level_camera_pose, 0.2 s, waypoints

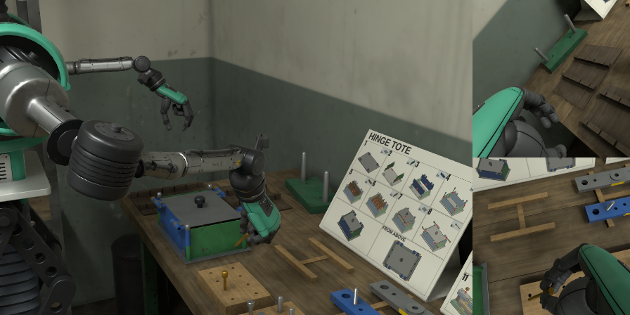R 25 532 1129, -42 76 51, 84 53 -11, 3, tips 15 37 124, 23 53 124, 5 57 125, -10 43 56, -22 41 51. L -192 461 1765, 0 100 0, -100 0 0, 31, tips 15 -24 124, 23 -70 125, 6 -70 125, -10 -40 66, -21 -39 60. Base. Camera 664, 0 31 95, 100 0 0
R506633532458576551584553489003t500500500i500500500m500500500r500500500l500500500 L452615691500600500400500500031t500500500i500500500m500500500r500500500l500500500 B500500500

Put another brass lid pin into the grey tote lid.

R508634537454565561576564490000t500511496i499495498m500493497 L452615691500600500400500500030
